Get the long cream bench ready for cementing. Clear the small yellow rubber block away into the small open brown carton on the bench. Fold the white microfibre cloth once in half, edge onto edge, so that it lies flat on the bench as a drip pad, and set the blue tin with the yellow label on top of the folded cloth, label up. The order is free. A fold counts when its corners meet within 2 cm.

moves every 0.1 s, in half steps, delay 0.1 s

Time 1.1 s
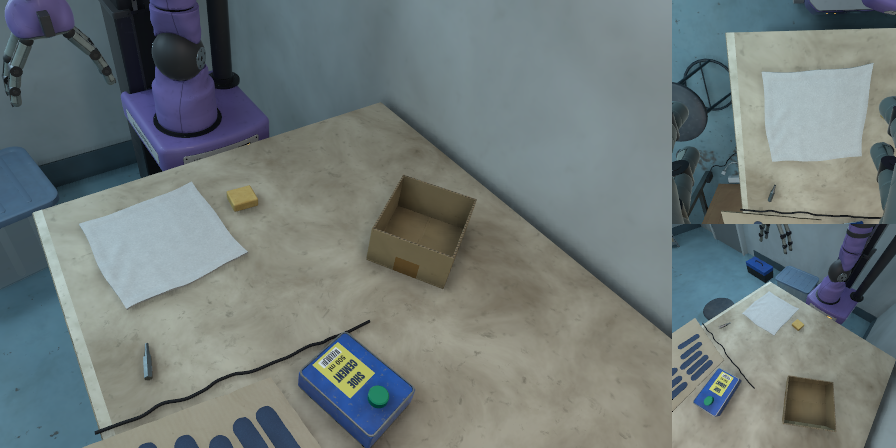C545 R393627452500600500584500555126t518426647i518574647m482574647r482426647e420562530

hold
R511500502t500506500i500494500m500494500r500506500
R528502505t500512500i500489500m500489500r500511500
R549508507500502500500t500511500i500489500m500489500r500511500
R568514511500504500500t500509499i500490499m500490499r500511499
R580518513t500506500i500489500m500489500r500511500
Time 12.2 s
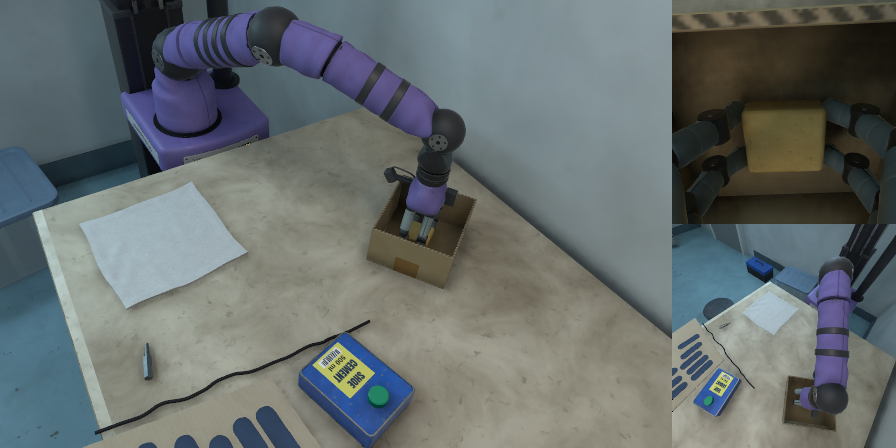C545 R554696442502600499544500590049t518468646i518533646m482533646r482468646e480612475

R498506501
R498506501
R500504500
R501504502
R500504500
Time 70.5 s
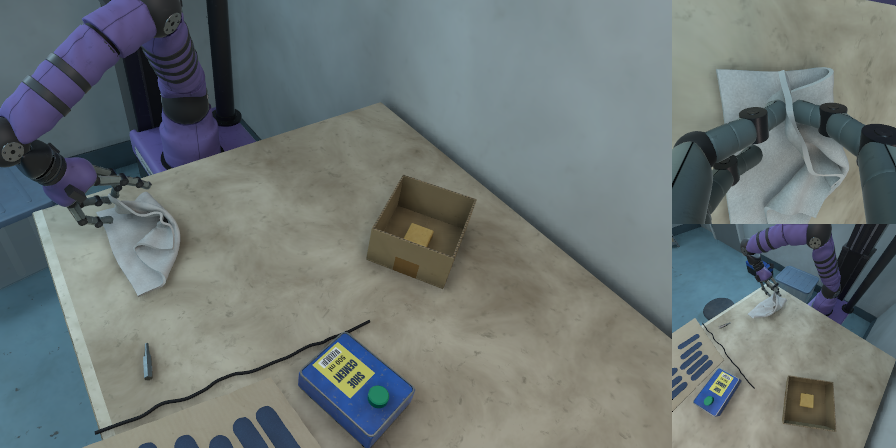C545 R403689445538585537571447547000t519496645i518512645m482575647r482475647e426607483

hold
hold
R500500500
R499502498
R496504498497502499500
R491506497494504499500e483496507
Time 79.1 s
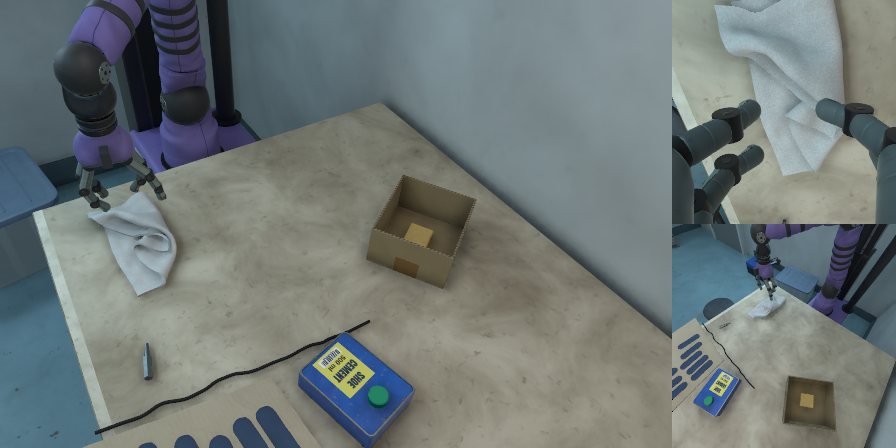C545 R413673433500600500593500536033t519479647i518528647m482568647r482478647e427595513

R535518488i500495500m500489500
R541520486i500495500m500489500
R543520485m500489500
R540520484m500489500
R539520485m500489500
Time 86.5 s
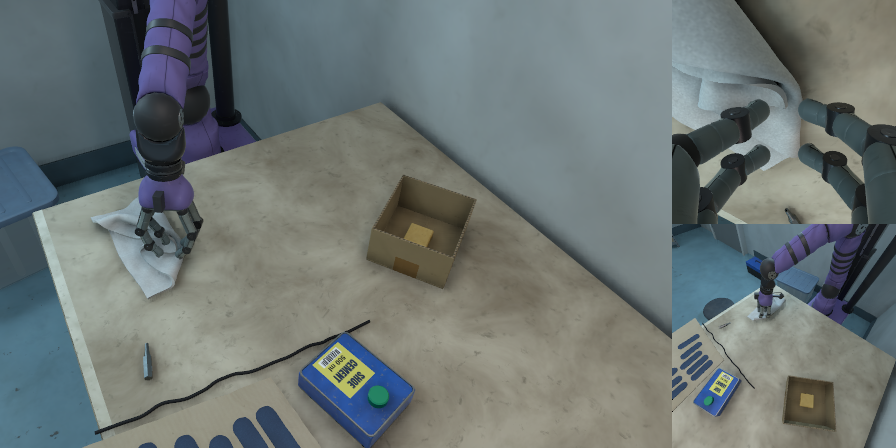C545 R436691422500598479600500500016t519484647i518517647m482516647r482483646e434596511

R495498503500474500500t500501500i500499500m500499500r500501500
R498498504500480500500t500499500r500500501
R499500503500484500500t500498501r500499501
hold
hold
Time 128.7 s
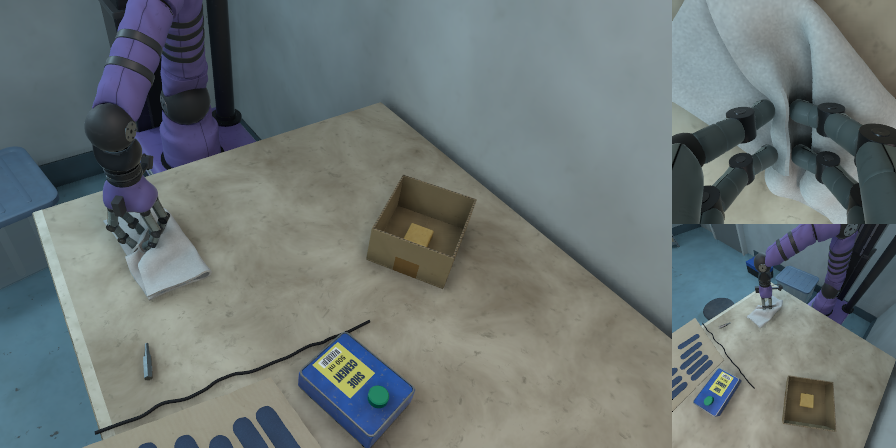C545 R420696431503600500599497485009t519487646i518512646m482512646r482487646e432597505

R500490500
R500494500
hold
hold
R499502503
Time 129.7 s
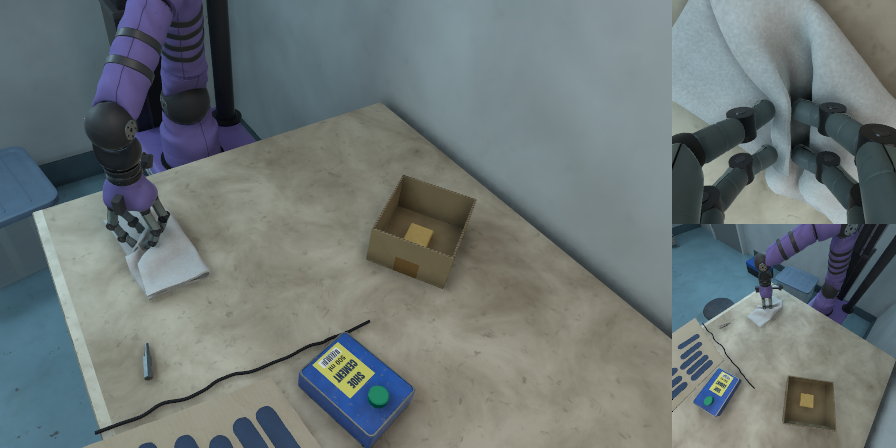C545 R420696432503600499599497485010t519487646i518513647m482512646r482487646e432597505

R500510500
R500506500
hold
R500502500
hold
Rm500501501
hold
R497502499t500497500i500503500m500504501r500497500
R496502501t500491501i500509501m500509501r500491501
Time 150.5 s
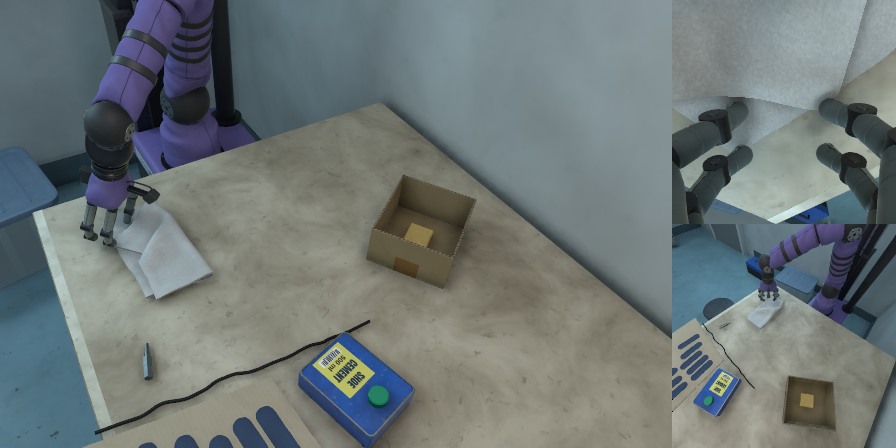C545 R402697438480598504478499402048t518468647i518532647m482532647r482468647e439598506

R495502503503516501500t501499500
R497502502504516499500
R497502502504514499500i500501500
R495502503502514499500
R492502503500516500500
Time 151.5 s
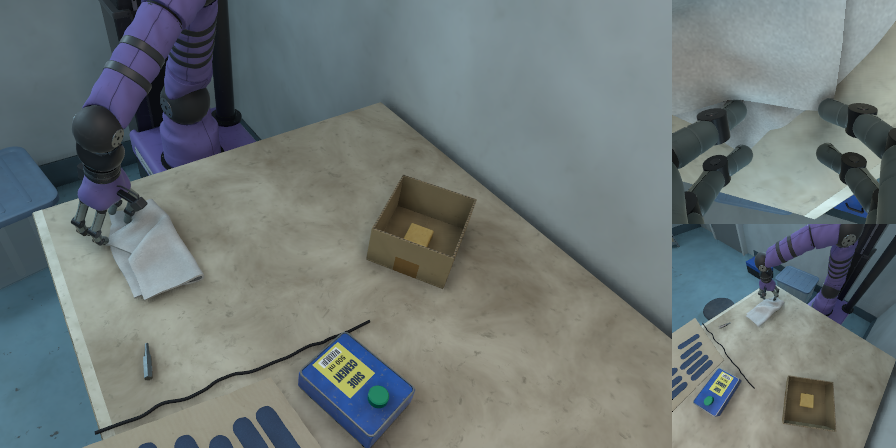C545 R401697439483598511455502411048t519468647i518531646m482532647r482468647e442600502

R498502501500500500500t499501500
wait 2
Ri500502501
R500504500500500500500
R501504502497500502500t501500500
R499506503493500505500
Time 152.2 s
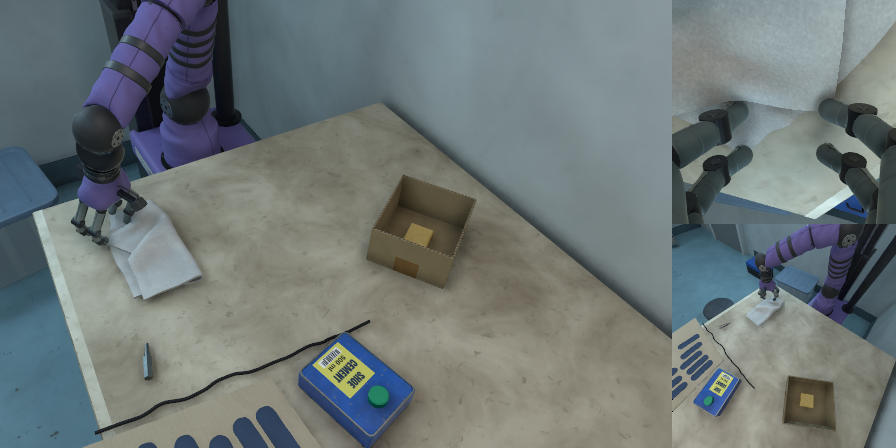C545 R401697439482598510455501411047t518468647i518531646m482532647r482468647e441600503

Rt501499500
R500504500
R500504500500500500500
Ri500502501
hold
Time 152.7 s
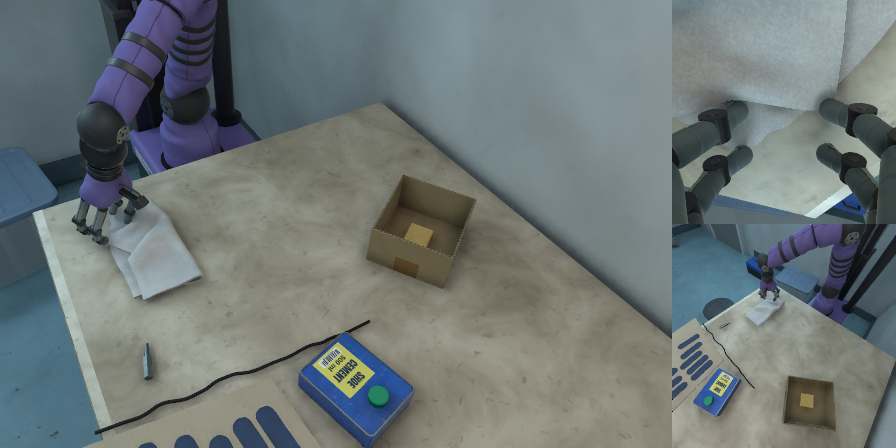C545 R401697439481598507455498410047t519469646i518532647m482532647r482468647e441599504

hold
Ri500512500
Ri500516500
hold
Ri500509500
hold
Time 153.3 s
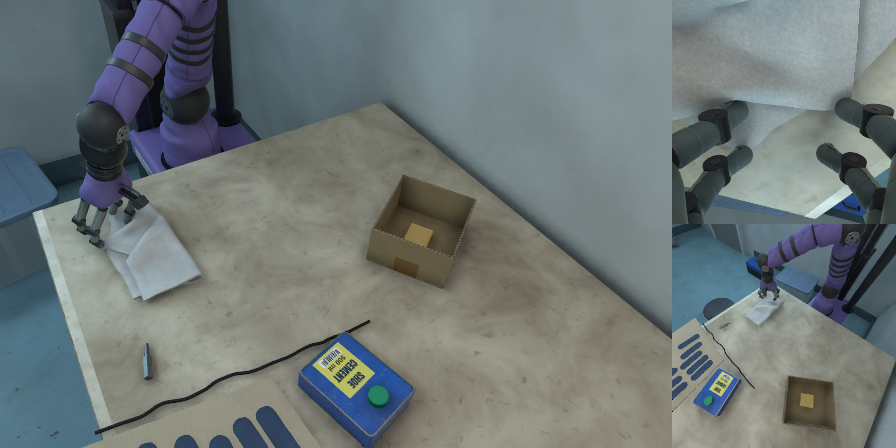C545 R401698439481598507455498410060t519469646i518545647m482532647r482468647e441599504

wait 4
Ri500512500
hold
Ri500511500
Ri500509500
Ri500508500
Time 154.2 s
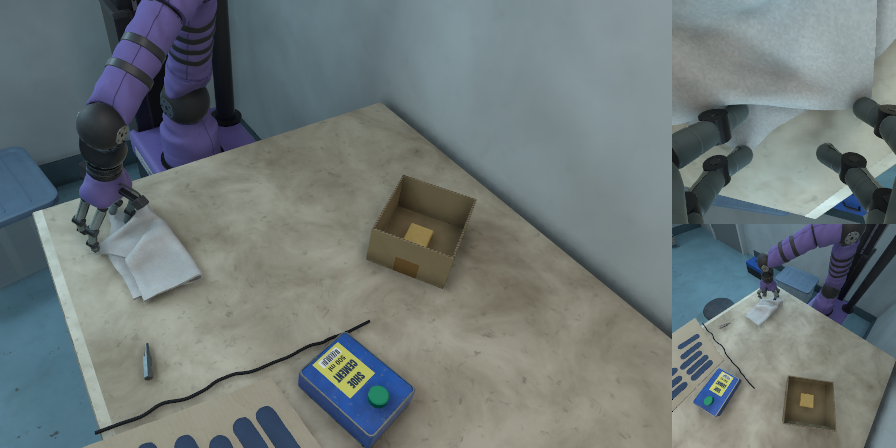C545 R401698439481598507455498410073t519469646i518557647m482532647r482468647e441599504

Ri500508500
Ri500506500
Ri500504499
hold
hold
R498498501
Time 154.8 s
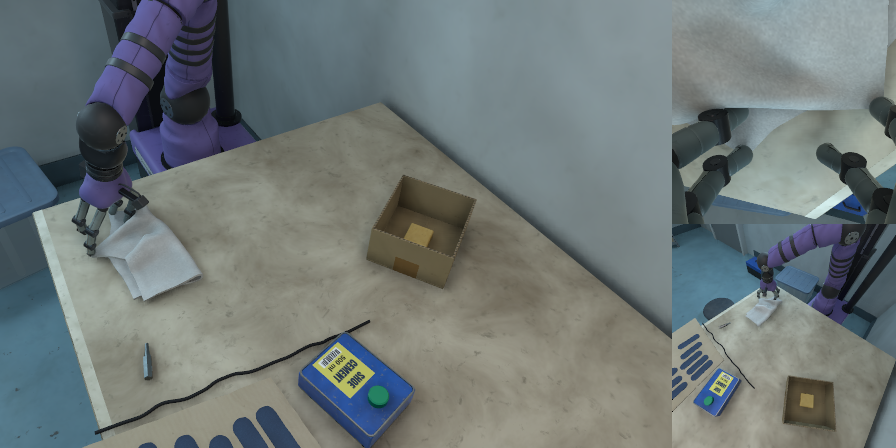C545 R401698439481598507455498410082t519469646i518567647m482532647r482468647e441599504

R497492502
R491490504
R486490507
R484488509
R503502498
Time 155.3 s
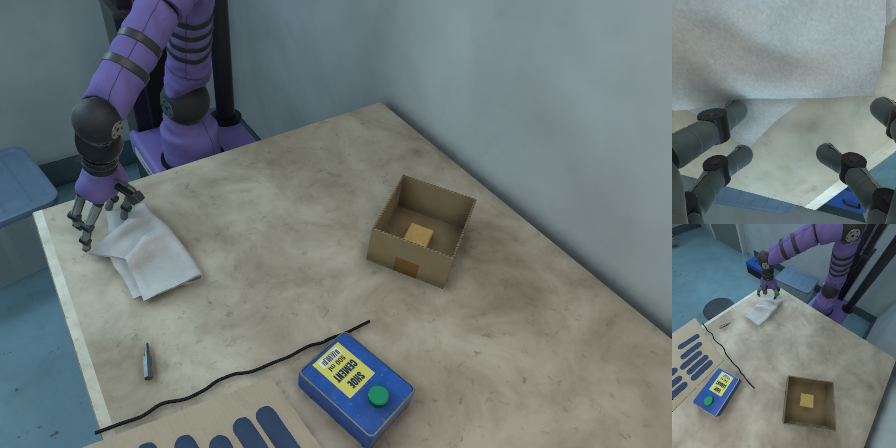C545 R398695441481598507455498411083t519468646i518567646m482532647r482468647e439598506

hold
R505504497
hold
hold
R501494494502506499500t499504500i500495500m500496500r500504500
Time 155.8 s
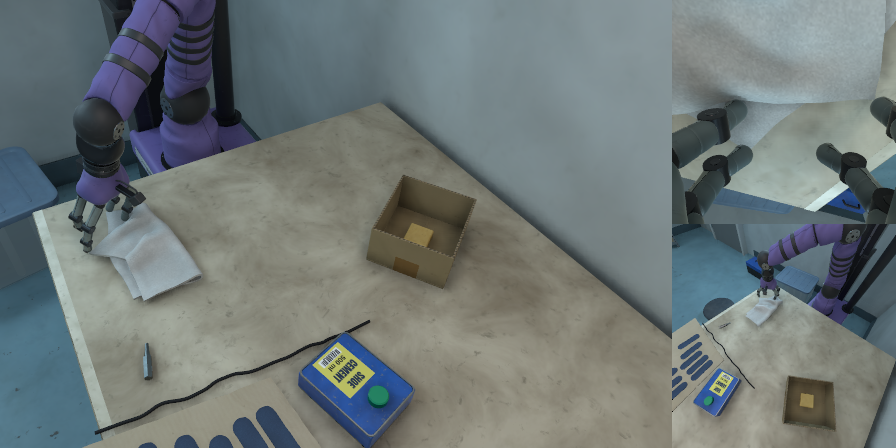C545 R399696440481598507455498411083t519468646i518567646m482532647r482468647e440598505

R503486491502514499500t499509500i500490500m500490500r500510500
R504480485502520499500t500511500i500488500m500494500r500511500
R504476481503526498500t500505500i500488500m500494500r500506500
R504476478504530499500t500504500i500487500m500496500r500504500
R502480479504530499500i500487500
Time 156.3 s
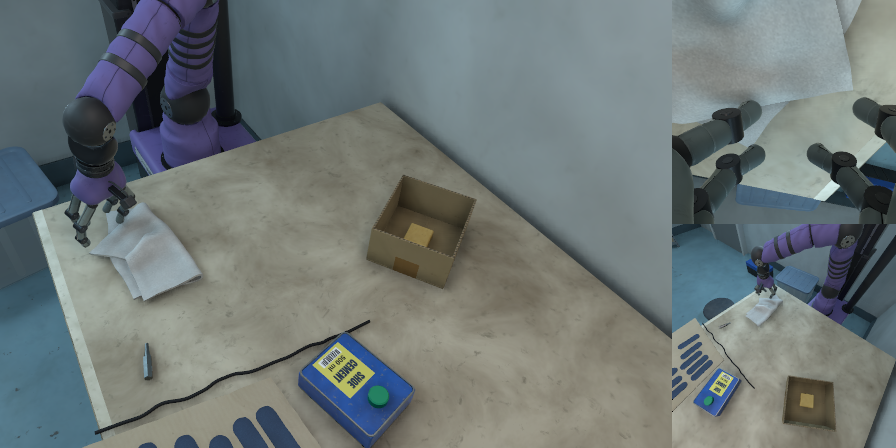C545 R400691436484598514438501422058t518478647i518552646m482523647r482478647e443601499

R501486480503528498500i500488500
R497490482505528497500i500488500
R499494484506530498500i500488500
R497500482504530499500i500488500
R497506482503528498500i500488500
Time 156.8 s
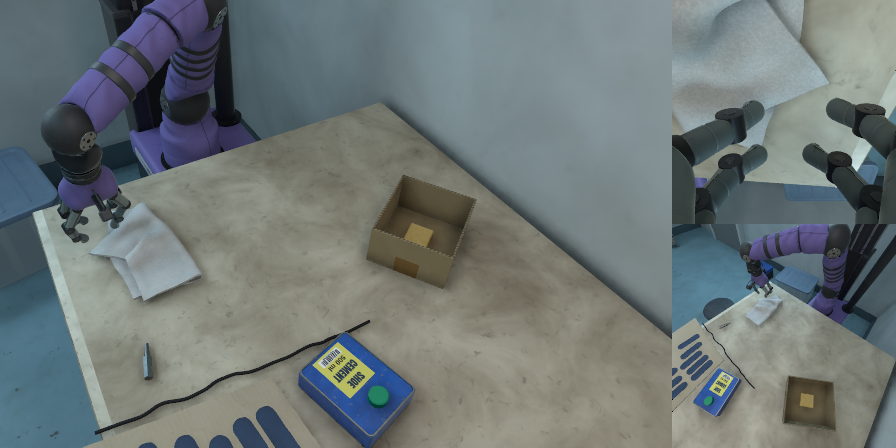C545 R400688431491597521418505442038t518479646i518533646m482521647r482479647e445607489

R497510485503528498500i500488500
R498510490503524498500t500502500i500498500m500496499r500504499
R497508492502516499500t500499500i500494500m500499500r500500499
R497504495500508500500t500499500r500499500
Ri500496500m500502500
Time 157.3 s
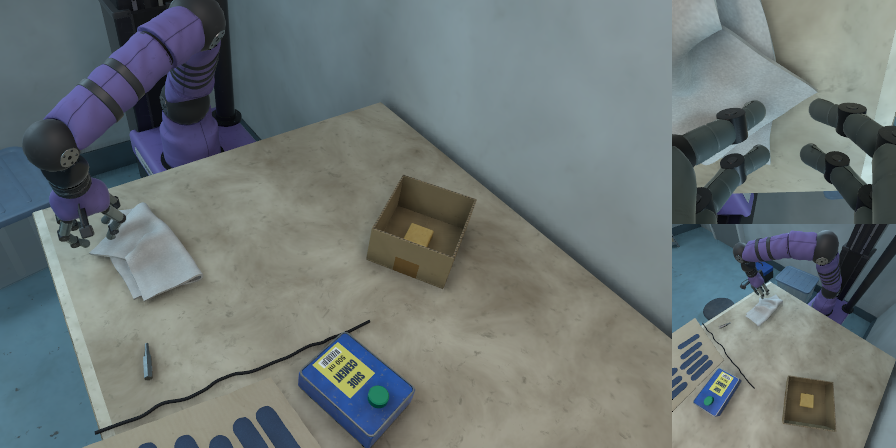C545 R400691428496597525409507458028t518480646i518524647m482520647r482481646e445611482

R500500500m500501500
hold
hold
R499508503
R499518506500498500500
R499522506
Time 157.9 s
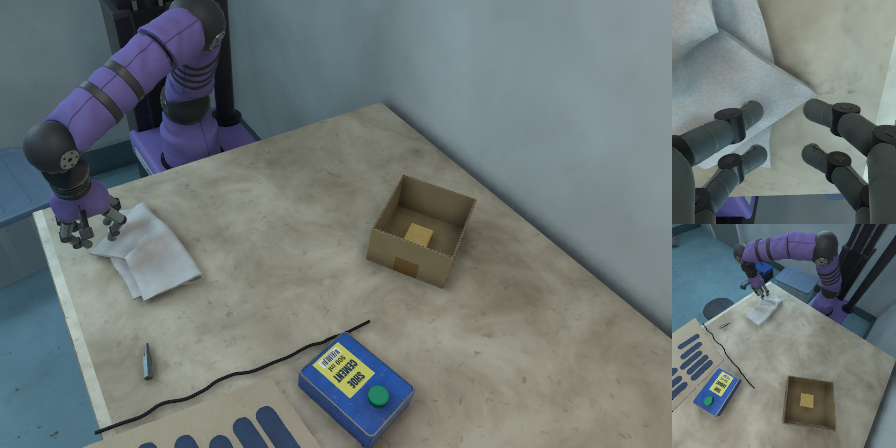C545 R399693428496597525409507458026t518479647i518521647m482521647r482479647e445612482

R499520506500498500500
R498514501
R500510500
R500506500
R500504500
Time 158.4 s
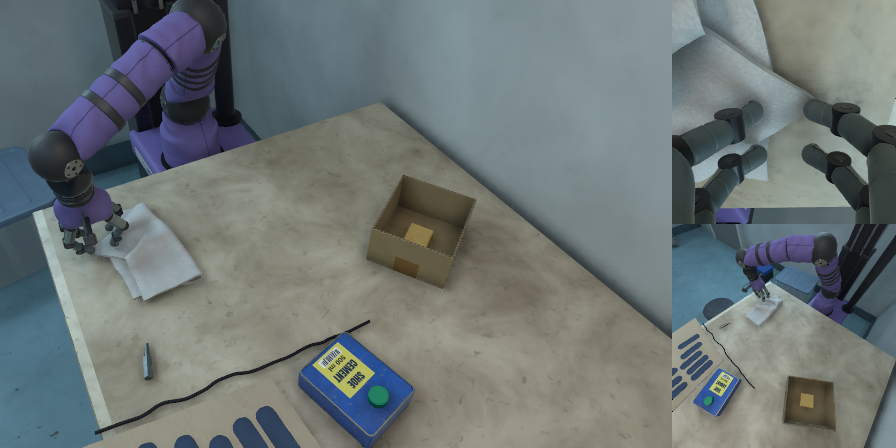C545 R399697429496597525410507457026t518479646i518521647m482521647r482479647e445612481

R499504498
R499504498
R500504500
hold
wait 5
R500504500502500496500t501501501
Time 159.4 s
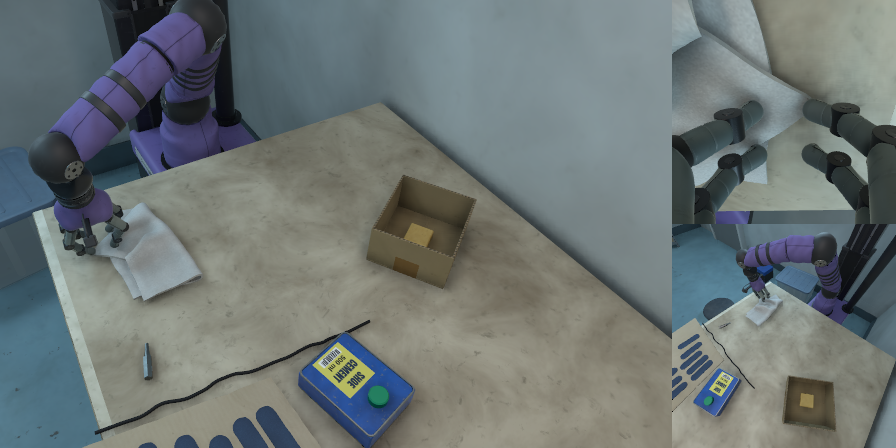C545 R399697429496597525410507457026t518479646i518521646m482521647r482479647e445612481

R498506501504500492500i500501501
hold
R501506502
Rt500501499
hold
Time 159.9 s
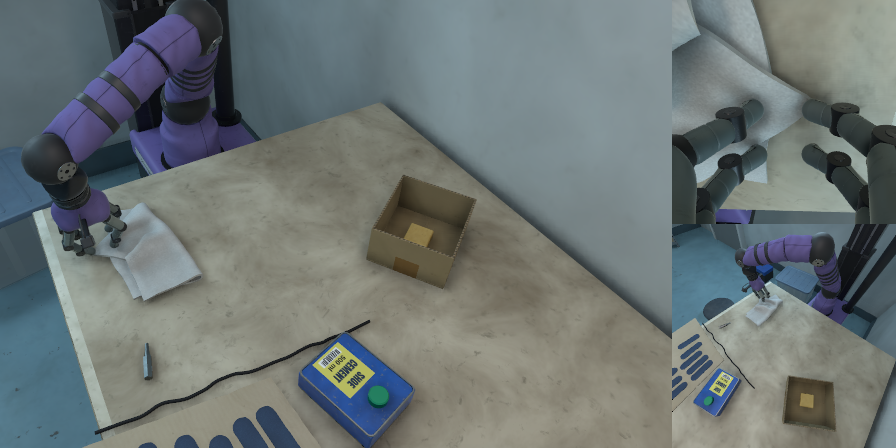C545 R399697429499597526410511457025t519479647i518520646m482521647r482479647e444613479

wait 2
R504506502503500498500t500503500i500499501m500497500r500503500
R508506504504500495500t500505500i500496501m500495500r500505500
R509508506504500495500m500495500r500505500
R509508506504498495500t500505500i500496501m500495500r500505500e505506494
R508506504504498495500t500505500i500497501m500495500r500505500
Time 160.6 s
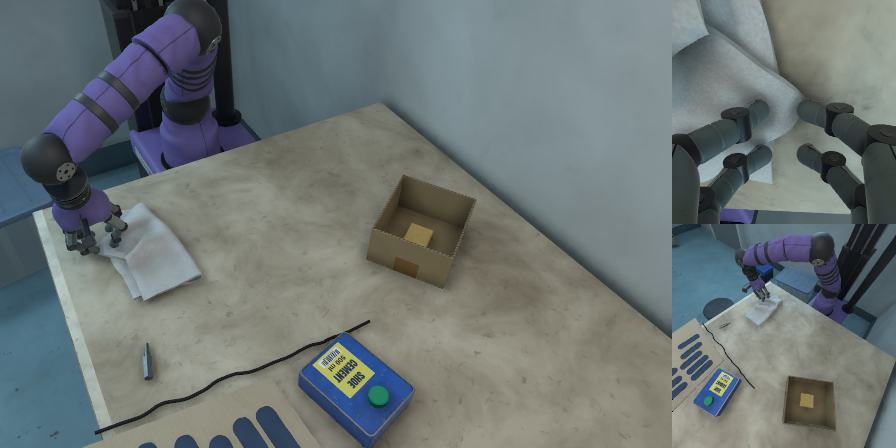C545 R400697429502596527411514457015t519485646i518515646m482516647r482484647e444613479

R508506504504500495500t500504500i500497501m500495500r500505500
Rt500504500i500497501m500495500r500506500
Rt500504500i500497501m500495500r500506500
Rt500504500i500497501m500495500r500506500
Rt500505500i500496501m500495500r500506500
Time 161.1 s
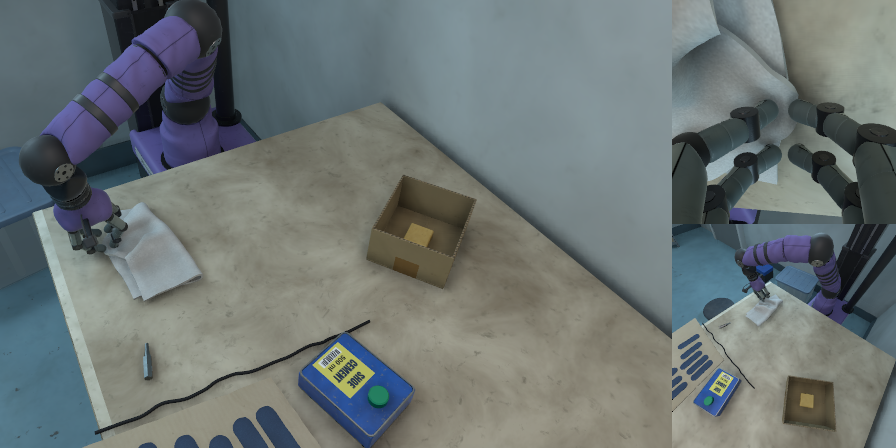C545 R401697430504596528411516458006t519489647i518511646m482509647r482491647e444613479

Rt500501500m500495500r500506500
Ri500495500m500494499r500506499
Rt500500499i500500499m500493499r500506499
Rt500504498i500497498m500495497r500506497
Rt500508497i500492497m500490495r500511495
Rt500511496i500487495m500485492r500516492
hold
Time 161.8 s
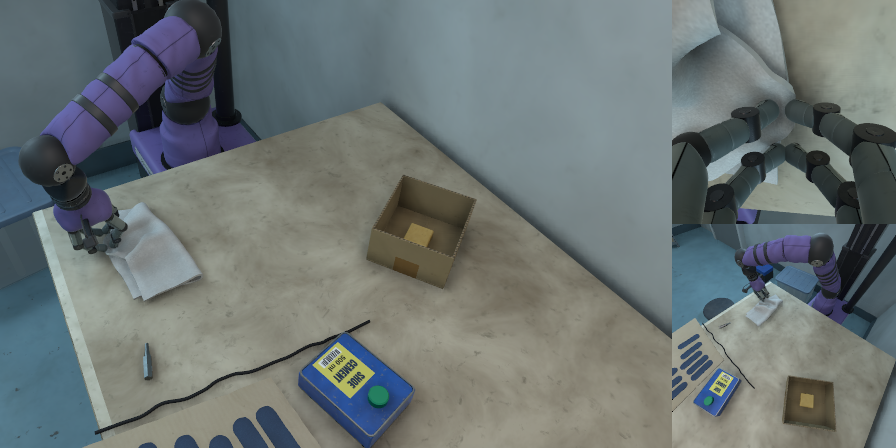C545 R401697430504596528411516458001t518491646i518508646m482506647r482495648e444613479

R501502502
R501498502
R501496502
R501492502
R502490503
R504488502
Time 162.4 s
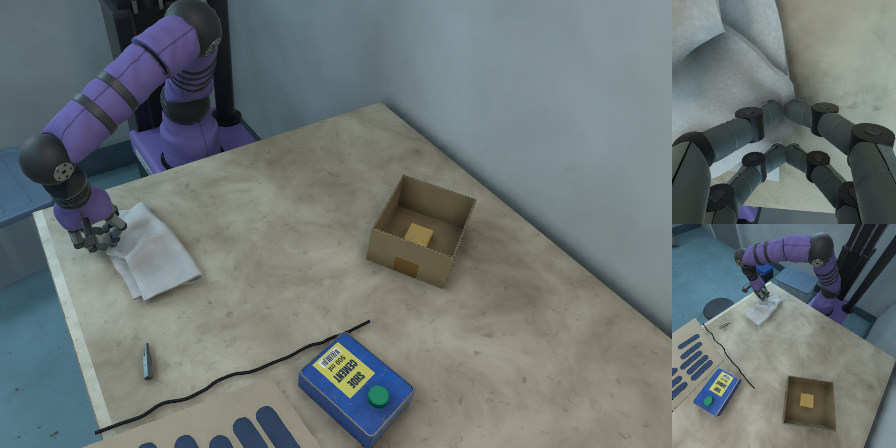C545 R401696430504596528411517458000t518492646i518508646m482506647r482495648e444613479

R504486502
R502486503
R502488506
R502488506
Rt500507497
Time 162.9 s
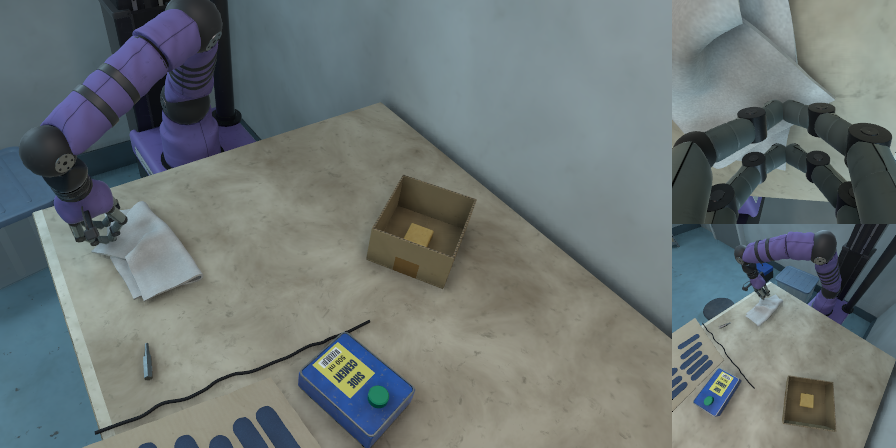C545 R402693431504596528411516458000t519494646i518505645m482506647r482495648e444611482

hold
Rr500514493
hold
Rt500506497r500513493
R500498500500496500500t500499499i500498498m500494496r500504496
R498498501498490501500t500486501i500513501m500511499r500487499
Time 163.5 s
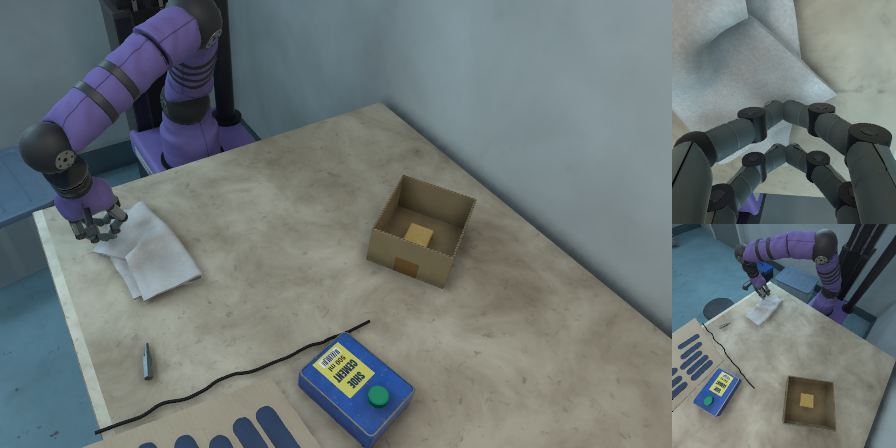C545 R402692431504596529412517456000t519493646i518505645m482506647r482495647e444611482

R497498502497484502500t500478501i500524502m500523500r500476500
R495500503498480504500t500479501i500523502m500523501r500477501
R495500503498480504500r500484500
R495498503497480502500
R495498503497478502500
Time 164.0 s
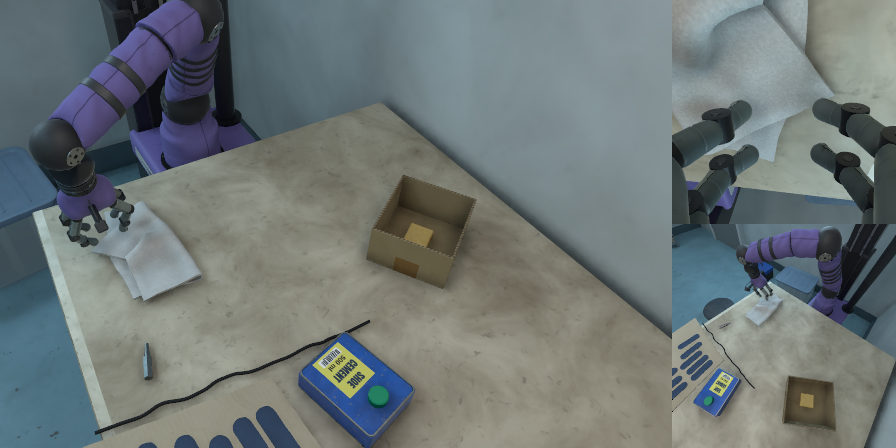C545 R401692432497596526419513443042t519470647i518528647m482529647r482472647e444609485

R495500503498478504500
R496498505498480504500
R495498503497480502500
R495500503497478502500
R495500503498478504500
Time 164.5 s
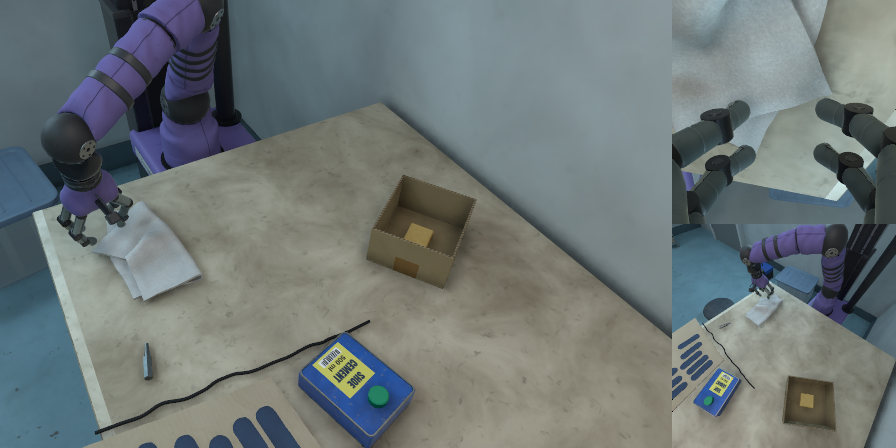C545 R400692433489597522434509426044t519470647i518530647m482530647r482470646e443606490

R495500503498478504500
R496500501497480502500
R496498501498484501500
R496500501498488501500
R497504499
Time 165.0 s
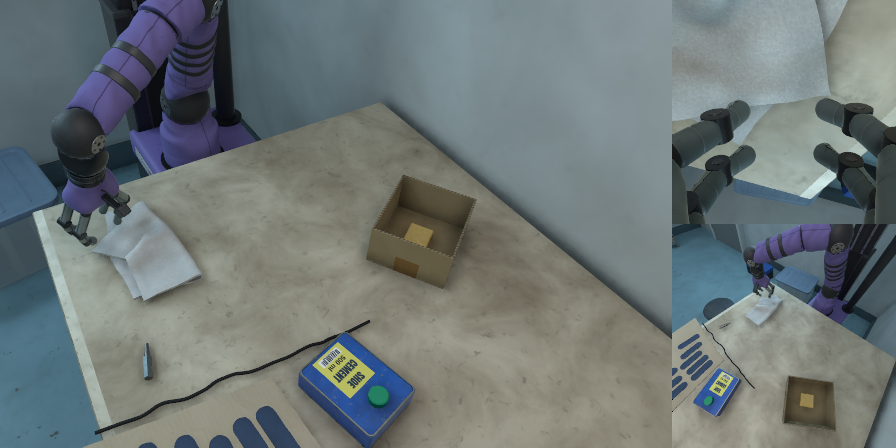C545 R398692433483597517447506415044t519470647i518530647m482530647r482470646e442603494

R500506500
R500508500
R500506500
hold
hold
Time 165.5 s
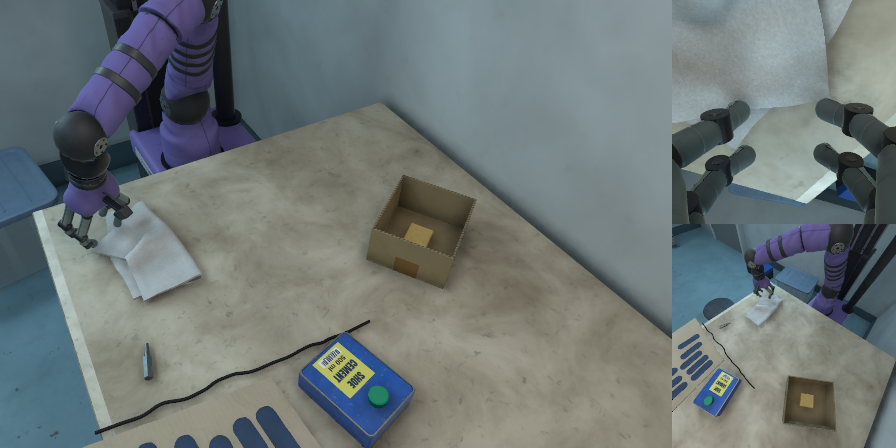C545 R398693433483597517448506415044t519470647i518530647m482530647r482470646e443604493

hold
R499506503
R499512506
R501512504
R501510502498500501500
R500508500
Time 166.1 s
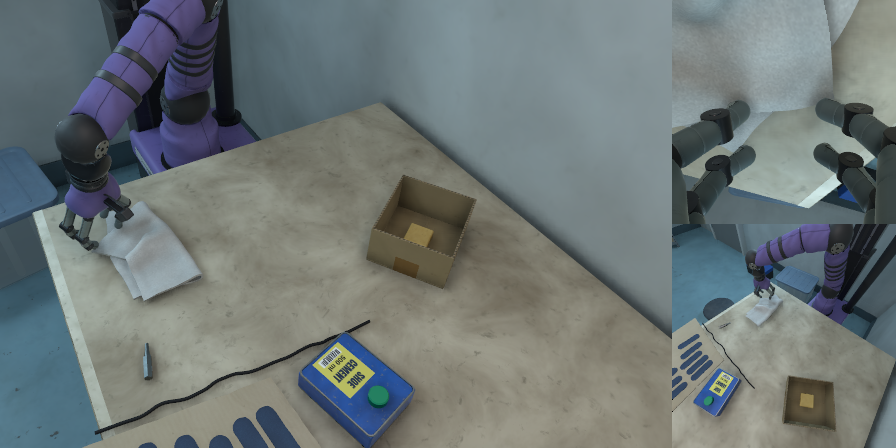C545 R398695434483597517448506415044t519470647i518530647m482530647r482470646e443604493

R498506501
R498506501
R498506501
Ri500501500
R499502498
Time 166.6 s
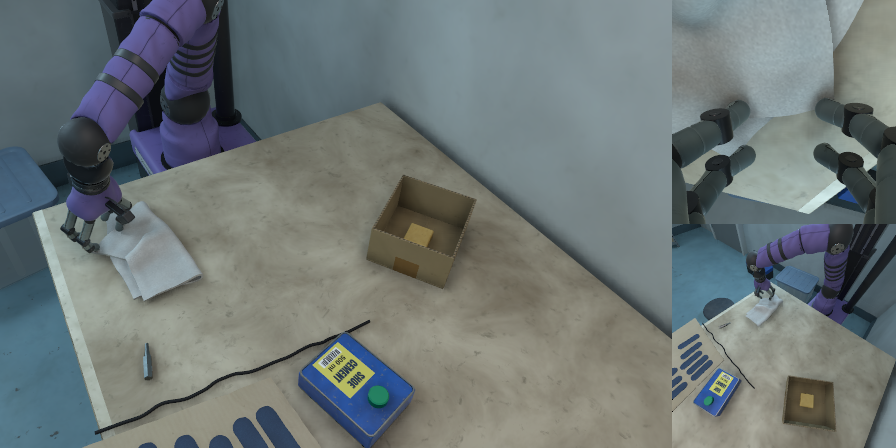C545 R398697434483597516448505415044t519470647i518529647m482530647r482470646e443604493

hold
Ri500502500
Rt500501500
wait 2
R499504498504500499500
R499506498506500498500i500503501
hold
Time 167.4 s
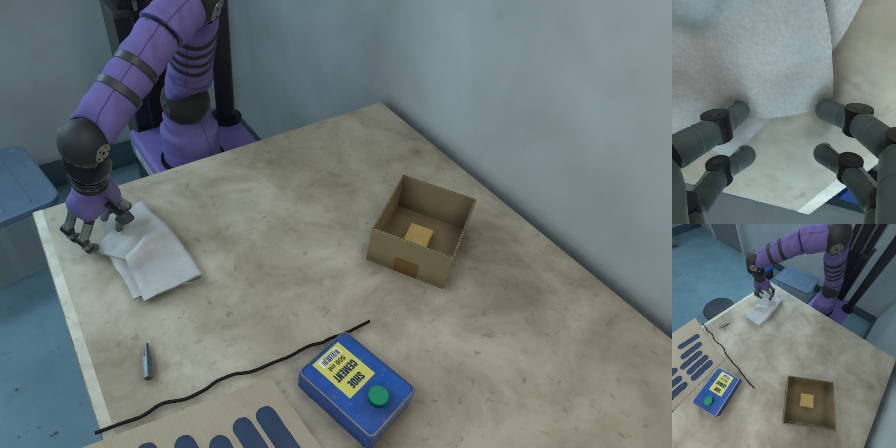C545 R398697434483597518448506415044t519469647i518529646m482530647r482470646e443605492

R500504500502500499500
hold
Rt500501500i500504501
Ri500505502
hold
Rt500503500i500500501m500496499r500502500
R503506505t500505500i500497501m500494500r500505500
R506506508503500498500t500505500i500496501
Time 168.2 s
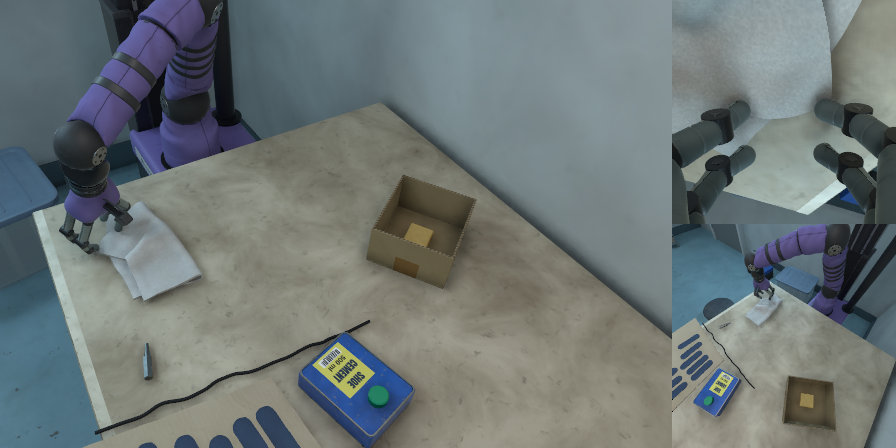C545 R398697433484597519448508415041t518471647i518529646m482528647r482471646e443605491

R507506510t500505500m500495500r500505500
R507506510506500498500t500505500i500496500m500494500r500505500
R508506512t500505500i500496500m500494500
R507506510506500498500t500505500i500496500m500495500r500505500
R505504511508500497500t500505500m500494500r500504500
